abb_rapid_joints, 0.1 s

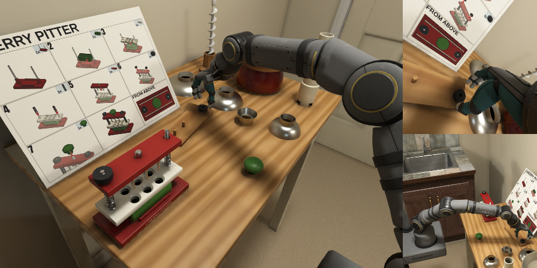R joints 44 45 31 63 -24 41 3, 619 -249 49, 0 0 -100, 95 -31 0, 46, tips 12 10 104, 20 69 106, 6 68 105. Torso joints 389. Base. Camera 230 303 456, 45 -64 -62, -79 -61 5
MoveAbsJ [44.1,45.4,31.2,62.6,-24.0,40.5,2.9], vmax, fine, tool0;
g_MoveTo 46.1;
Set_thumb [12.1,10.0,104.1];
Set_index [20.5,69.0,105.6];
Set_middle [5.5,68.5,105.5];
Set_torso [389.1];
Set_base [0.0,0.0,0.0];

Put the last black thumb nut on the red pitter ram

MoveAbsJ [43.6,46.9,30.2,63.9,-24.7,37.6,3.6], vmax, fine, tool0;
g_MoveTo 46.3;
Set_thumb [12.2,10.1,104.1];
Set_index [20.4,68.9,105.6];
Set_middle [5.6,68.4,105.5];
Set_base [0.1,-0.1,0.0];
